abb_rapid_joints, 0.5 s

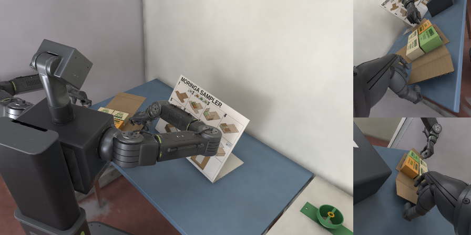R joints 70 47 -84 112 92 -45 -26, 444 -45 826, 1 14 -99, 14 98 14, 31, tips 13 10 91, 13 70 92, 5 37 63, -8 34 56, -18 33 50. L joints 64 74 -77 97 121 -52 -62, 481 295 825, 4 -13 -99, -37 92 -14, 32, tips 14 -9 91, 13 -70 91, 5 -37 62, -8 -33 56, -17 -33 50. Torso joints 628. Base. Camera -468 -543 1709, 75 25 -62, 35 -94 4
T_ROB_R: MoveAbsJ [70.2,47.2,-84.2,111.7,92.3,-44.6,-25.6], vmax, fine, tool0;
T_ROB_R: g_MoveTo 31.2;
T_ROB_R: Set_thumb [13.0,9.5,90.8];
T_ROB_R: Set_index [13.0,69.9,91.5];
T_ROB_R: Set_middle [5.2,36.8,62.6];
T_ROB_R: Set_ring [-8.5,33.8,55.8];
T_ROB_R: Set_little [-18.3,33.2,49.8];
T_ROB_L: MoveAbsJ [64.4,74.0,-77.0,97.3,121.2,-51.6,-62.0], vmax, fine, tool0;
T_ROB_L: g_MoveTo 31.6;
T_ROB_L: Set_thumb [13.7,-9.1,90.9];
T_ROB_L: Set_index [13.0,-70.0,91.4];
T_ROB_L: Set_middle [5.0,-36.6,62.2];
T_ROB_L: Set_ring [-8.1,-33.4,55.8];
T_ROB_L: Set_little [-17.4,-32.5,50.4];
Set_torso [628.0];
Set_base [0.0,0.0,0.0];

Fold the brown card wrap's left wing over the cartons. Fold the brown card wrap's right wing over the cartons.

T_ROB_R: MoveAbsJ [70.6,44.5,-85.0,114.9,86.2,-44.2,-17.2], vmax, fine, tool0;
T_ROB_R: g_MoveTo 31.8;
T_ROB_R: Set_thumb [12.9,9.1,90.5];
T_ROB_R: Set_index [13.0,70.0,91.5];
T_ROB_R: Set_middle [5.2,36.9,63.0];
T_ROB_R: Set_ring [-8.6,34.5,55.6];
T_ROB_R: Set_little [-18.1,33.3,49.8];
T_ROB_L: MoveAbsJ [65.9,69.7,-76.5,96.9,118.3,-52.4,-58.6], vmax, fine, tool0;
T_ROB_L: g_MoveTo 31.8;
T_ROB_L: Set_thumb [13.6,-8.7,90.6];
T_ROB_L: Set_index [13.0,-70.1,91.4];
T_ROB_L: Set_middle [5.0,-36.6,62.8];
T_ROB_L: Set_ring [-8.2,-33.4,55.8];
T_ROB_L: Set_little [-17.2,-32.5,50.6];
Set_base [0.2,0.0,0.0];
